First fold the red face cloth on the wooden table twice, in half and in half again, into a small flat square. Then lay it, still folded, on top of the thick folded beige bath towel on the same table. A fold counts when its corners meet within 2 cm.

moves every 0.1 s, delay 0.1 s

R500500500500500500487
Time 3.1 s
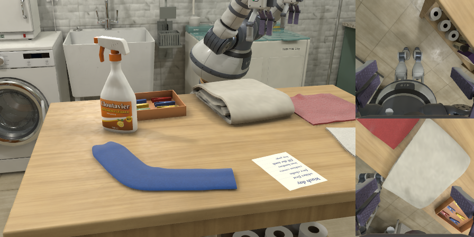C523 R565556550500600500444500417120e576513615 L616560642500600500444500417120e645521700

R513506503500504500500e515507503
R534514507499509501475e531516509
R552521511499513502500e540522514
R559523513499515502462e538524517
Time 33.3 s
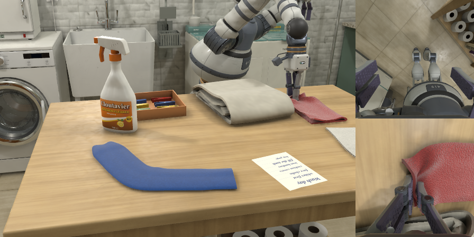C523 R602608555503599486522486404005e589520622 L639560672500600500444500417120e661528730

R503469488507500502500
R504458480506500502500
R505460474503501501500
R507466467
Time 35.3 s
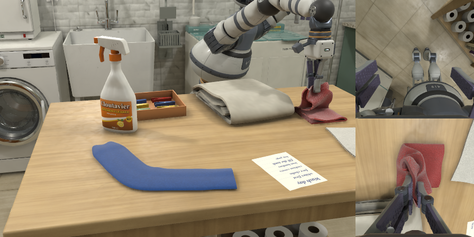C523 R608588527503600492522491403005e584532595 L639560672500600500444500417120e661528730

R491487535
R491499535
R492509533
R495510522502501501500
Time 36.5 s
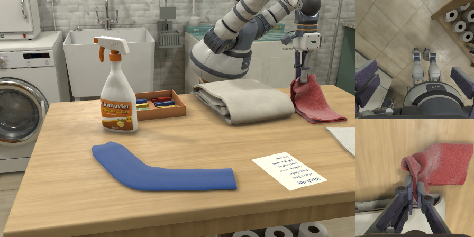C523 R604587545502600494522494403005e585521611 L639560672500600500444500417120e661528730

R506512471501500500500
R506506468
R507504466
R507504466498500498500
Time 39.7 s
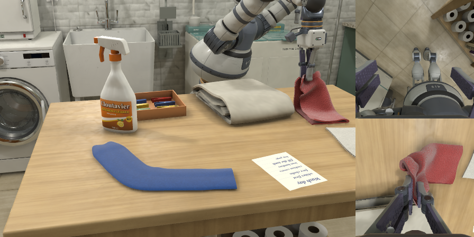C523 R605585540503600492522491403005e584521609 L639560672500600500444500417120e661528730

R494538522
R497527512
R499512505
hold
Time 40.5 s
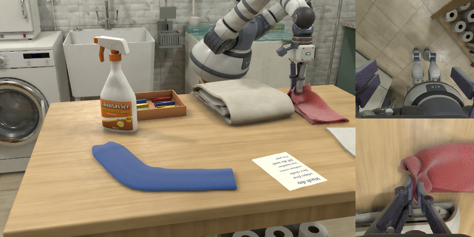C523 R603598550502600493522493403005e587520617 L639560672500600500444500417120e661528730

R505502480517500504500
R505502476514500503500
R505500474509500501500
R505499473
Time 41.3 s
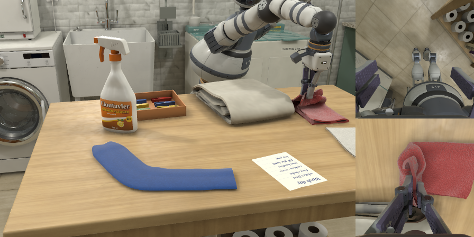C523 R607597532499599512522512403005e583539589 L639560671500600500444500417120e661528730

R503498484491500495500
hold
hold
hold
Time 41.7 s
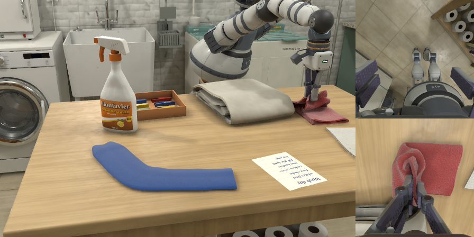C523 R608597527504600503523502403005e582538589 L639560672500600500444500417120e661528730

hold
R501502494497500499500
R503503487494500499500
R503504483492501499500
R503505483492501498500
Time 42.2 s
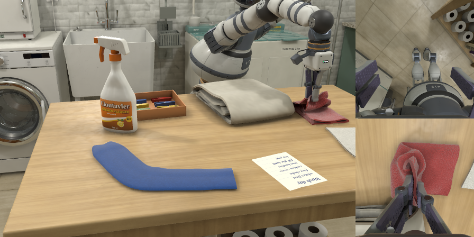C523 R608597525505600500523499403005e582538589 L639560672500600500444500417120e661528730

R503506484493500497500
R503507485494500497500
R503505490496500498500
R502502495
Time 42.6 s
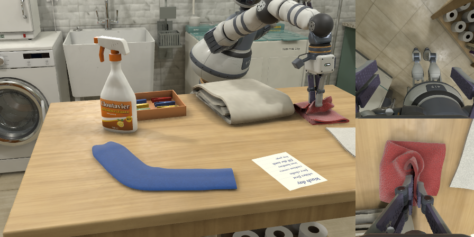C523 R609600519507599491522490403005e582540587 L639560672500600500444500417120e661528730

hold
hold
hold
R501502496497500499500
R502504493496500498500
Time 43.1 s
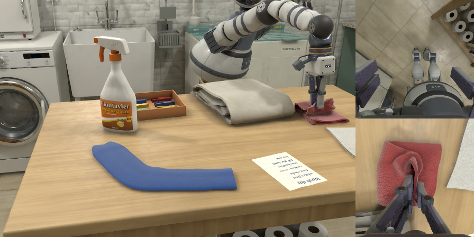C523 R610600518508599490522488403005e582540587 L639560672500600500444500417120e661528730

R503506491496500498500
R503506492497500498500
R502505494
R501502497498500499500
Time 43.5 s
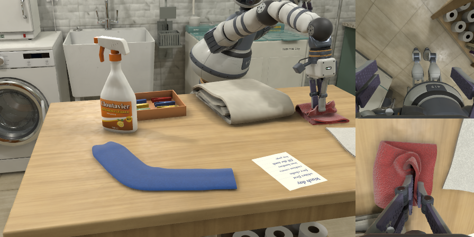C523 R611602515510599486522484404005e582541587 L639560672500600500444500417120e661528730

hold
hold
hold
R501501496498500499500
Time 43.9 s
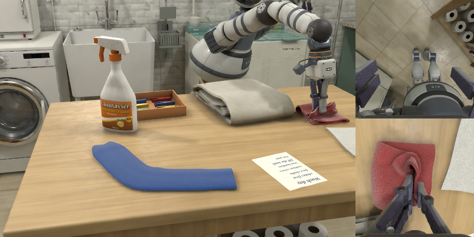C523 R611602515511598485521483404005e582541587 L639560672500600500444500417120e661528730

R501501494498500499515
R501501494498500499500
hold
hold
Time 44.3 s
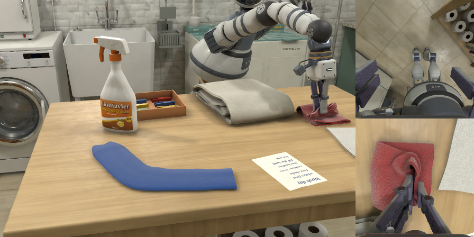C523 R611602513511598483521481404005e582541586 L639560672500600500444500417120e661528730

hold
hold
hold
R501500499
R501499498
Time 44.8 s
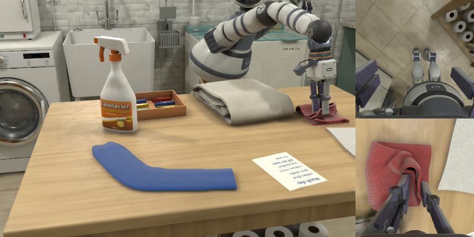C523 R611602513512598482521480404020e582541586 L639560672500600500444500417120e661528730

R501499497
R501498496499500499500
R502497493497500499500
R502495491496500498506
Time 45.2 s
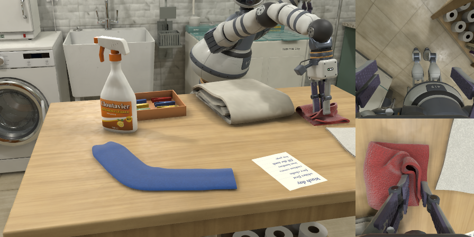C523 R611602512512598482521480404020e581542585 L639560672500600500444500417120e661528730

R502491491495500498500
R502485493496500497510
R502477500497500498500
R502473506e502488509
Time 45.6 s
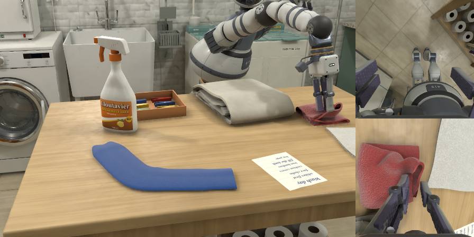C523 R612598509515596477520474406020e581541585 L639560672500600500444500417120e661528730

R502479507
hold
hold
hold
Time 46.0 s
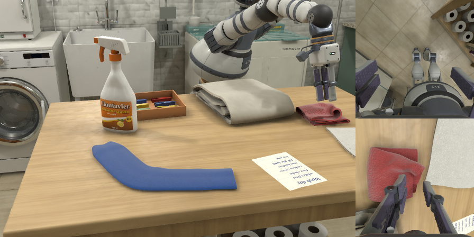C523 R613591511515596476520473406030e581538588 L639560672500600500444500417120e661527730

hold
hold
hold
R498502501502507499492
R496504502503513499484
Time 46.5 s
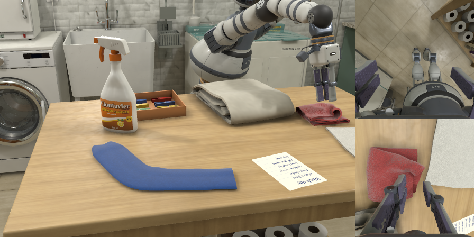C523 R613591510515596476520473406030e581538588 L639560671500600500444500417120e661528730

R494506502504518498500
R494506502504518498478
R494506502504518498500
R495506502505520498500
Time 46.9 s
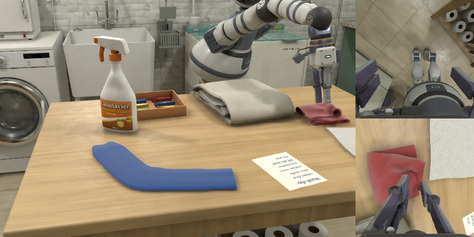C523 R611593511513597478497478403011e582538588 L639560672500600500444500417120e661528730

R497505502506533495500
R498502501506547491500
R500500500506556488500
R500500500506559487500
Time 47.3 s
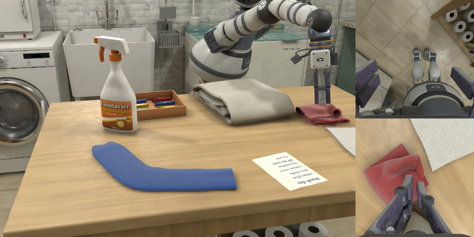C523 R610595512511597479460485410007e583540588 L639560671500600500444500417120e661528730

R500500500507559487500
R500502500507555488500e506507501
R503509500505537492500
R506517500503517497500
